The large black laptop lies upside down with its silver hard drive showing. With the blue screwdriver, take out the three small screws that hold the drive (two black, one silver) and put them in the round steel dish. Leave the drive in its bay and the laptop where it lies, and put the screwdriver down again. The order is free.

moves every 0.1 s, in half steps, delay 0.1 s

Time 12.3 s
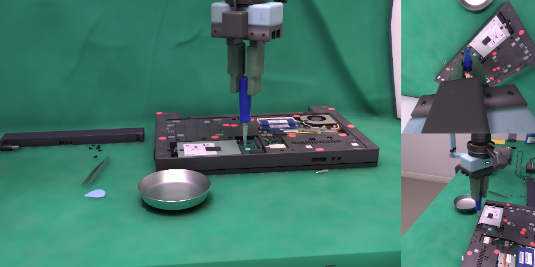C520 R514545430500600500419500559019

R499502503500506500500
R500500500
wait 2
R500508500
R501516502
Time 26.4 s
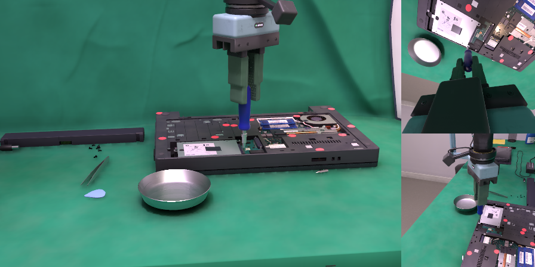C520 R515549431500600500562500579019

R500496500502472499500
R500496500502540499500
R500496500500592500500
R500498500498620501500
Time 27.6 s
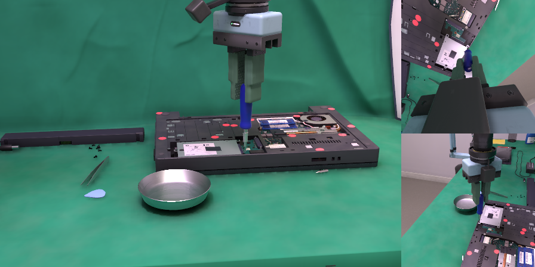C520 R515548431500600500553500415019

R500498500501626502500
R500498500501628502500
R500500500500626500500
R498500501500628500500
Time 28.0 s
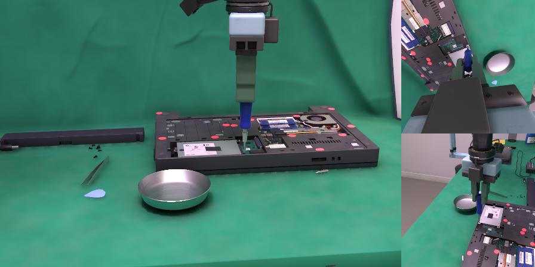C520 R515548431500600500467500406019

R498500501500626500500
R500500500500628500500
R500500500500624500500
R500500500500624500500
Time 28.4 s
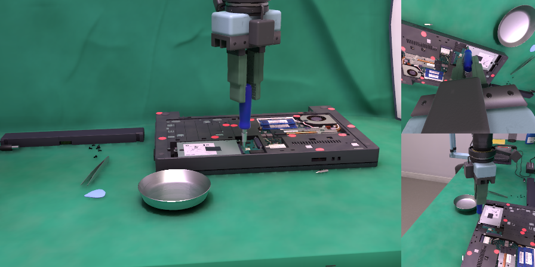C520 R514548431500600500406500465019

R500500500500626500500
R500500500500628500500
R501500502500618500500
R501502502500578500500
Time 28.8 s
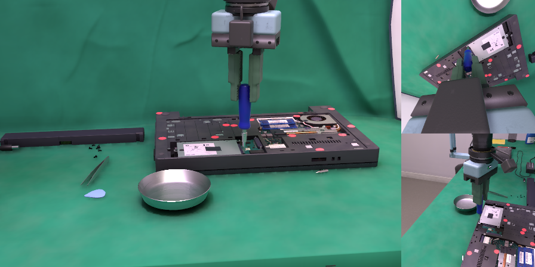C520 R514548431500600500413500548019

R500504500
R498506501
R500506500498500501500
hold
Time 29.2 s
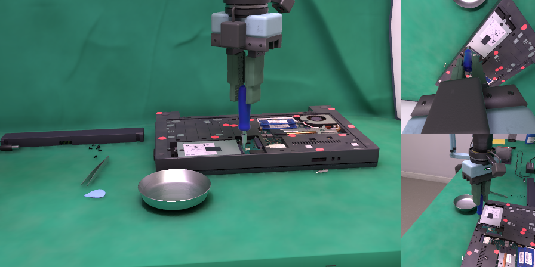C520 R514549431500600500420500560019

R500504500500500500500
hold
hold
hold
R500504500500450500500
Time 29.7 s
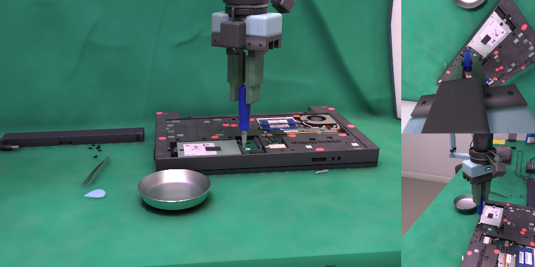C520 R514549431500600500420500561019

R499504498500402500500
R499504498500376500500
R499504498500372500500
R499504498498372501500
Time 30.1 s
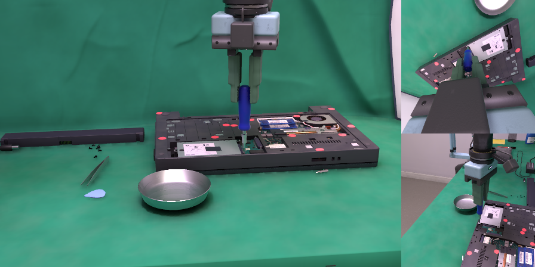C520 R514549431500600500400500501019

R502504499498372501500
R502504499500372500500
R501504497500372500500
R501504497499370498500
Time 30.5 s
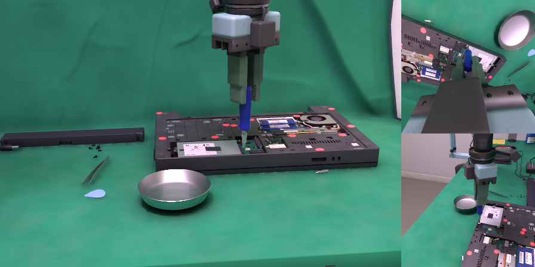C520 R514549431499600500435500424019

R502504499499372498500
R502504499499372498500
R502504499499372498500
R503504501499370498500
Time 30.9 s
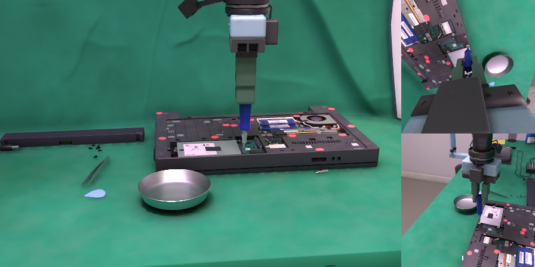C520 R514549431500600500518500402019

R503504501499370498500
R503504501499372498500
R503504501502372499500
R501504502502372499500
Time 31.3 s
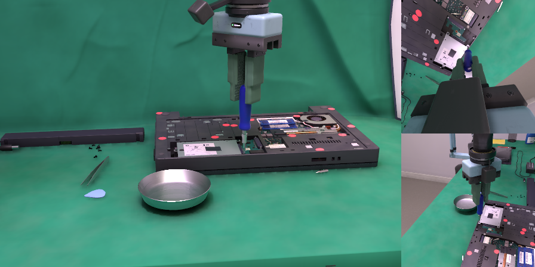C520 R515549431500600500587500452019

R501504502501372497500
R501504502501372497500
R501504502500372500500
R501504502500370500500
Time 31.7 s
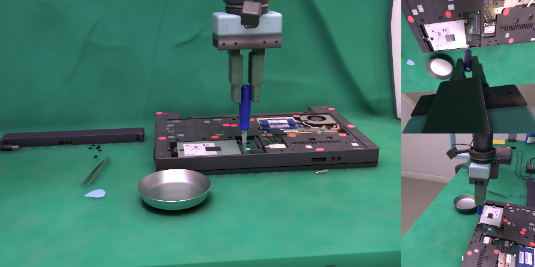C520 R515549431500600500593500536019

R500504500502378499500
R500500500502422499500
R500496500500474500500
R501496502500540500500
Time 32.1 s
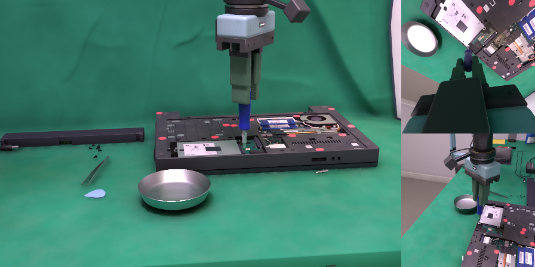C520 R515549431500600500551500586019

R500496500500592500500
R500498500500620500500
R500500500500626500500
R500500500500626500500
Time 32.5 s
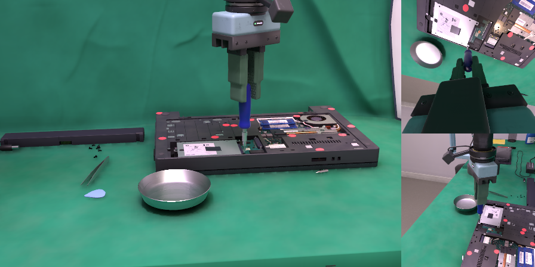C520 R515548431500600500592500540019

R500500500500626500500
R499500498500628500500
R500500500500628500500
R500500500500626500500
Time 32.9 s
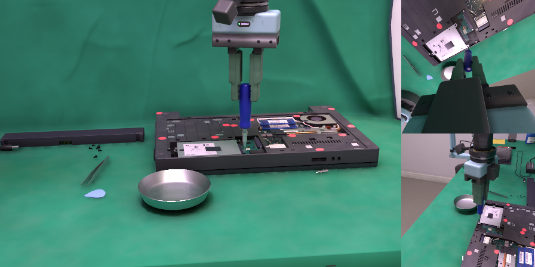C520 R515548431500600500589500455019

R500500500500626500500
R499500498500624500500
R499498498500626500500
R500498500500626500500
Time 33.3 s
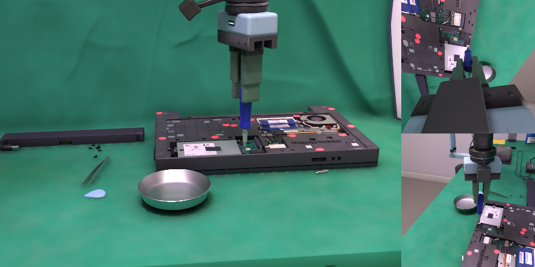C520 R515548431500600500523500403019

R500500500500628500500
R500500500500628500500
R500500500502626499500
R500500500502626499500
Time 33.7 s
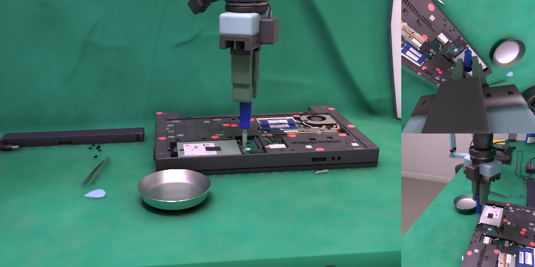C520 R514548431500600500438500421019

R500500500500626500500
R498500501500628500500
R498500501500626500500
R500500500500626500500
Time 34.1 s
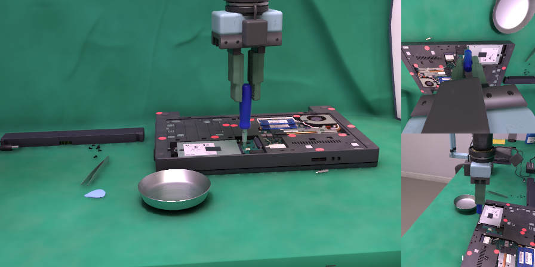C520 R514548431500600500400500497019

R501500502500618500500
R500502500500578500500
R500504500500532500500
R500506500
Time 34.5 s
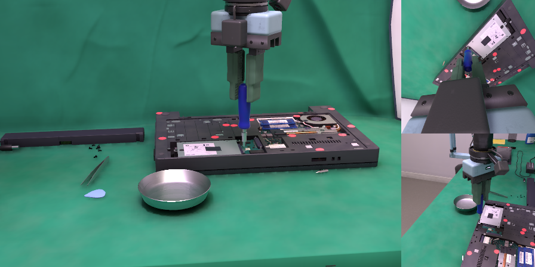C520 R514548431500600500420500560019

R500506500
R500504500500500500500
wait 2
R500504500500450500500
R500504500500402500500
